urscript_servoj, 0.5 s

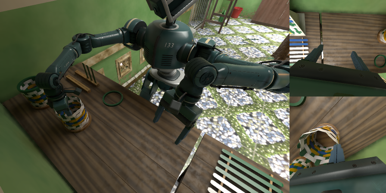R joints 95 23 -95 55 -85 90 -121, 608 -189 172, 0 0 -100, 45 89 0, 0. L joints 127 60 -106 106 -80 81 32, 487 269 328, 38 -10 -92, -25 -97 0, 90. Torso joints 362. Base. Camera 718 337 732, -56 -39 -74, -59 81 2
servoj([1.6515, 0.3988, -1.6578, 0.9616, -1.4808, 1.5694, -2.1099]) # right
rq_move(255) # right
servoj([2.2250, 1.0419, -1.8577, 1.8563, -1.3934, 1.4092, 0.5514]) # left
rq_move(47) # left
set_torso([0.362])
set_base([0.000, 0.000, 0.0000])

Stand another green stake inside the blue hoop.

servoj([1.6602, 0.3990, -1.6591, 0.9617, -1.4757, 1.5742, -2.1095]) # right
servoj([2.2370, 1.0363, -1.8627, 1.8477, -1.3836, 1.4141, 0.5467]) # left
set_torso([0.353])
